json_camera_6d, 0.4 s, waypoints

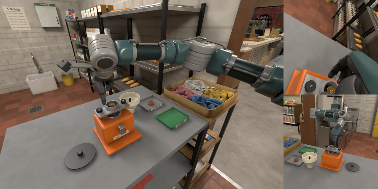R -157 16 515, 1 88 48, -40 -44 81, 18, tips 15 24 124, 15 70 126, 6 43 74, -10 40 66, -21 39 59. Base. Camera 467, -1 -88 -48
{"arm": {"position": [-0.157, 0.016, 0.515], "rotation": [-0.918, 0.199, -0.344, -0.397, -0.439, 0.806], "gripper": 0.018, "thumb": [0.015, 0.024, 0.124], "index": [0.015, 0.070, 0.126], "middle": [0.006, 0.043, 0.074], "ring": [-0.010, 0.040, 0.066], "little": [-0.021, 0.039, 0.059]}, "base": [0.000, 0.000, 0.000]}

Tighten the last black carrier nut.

{"arm": {"position": [-0.108, -0.007, 0.543], "rotation": [-0.760, 0.319, -0.567, -0.650, -0.353, 0.673], "gripper": 0.018, "thumb": [0.016, 0.023, 0.125], "index": [0.015, 0.070, 0.126], "middle": [0.006, 0.043, 0.074], "ring": [-0.010, 0.040, 0.066], "little": [-0.021, 0.039, 0.059]}, "base": [0.000, 0.000, -0.001]}
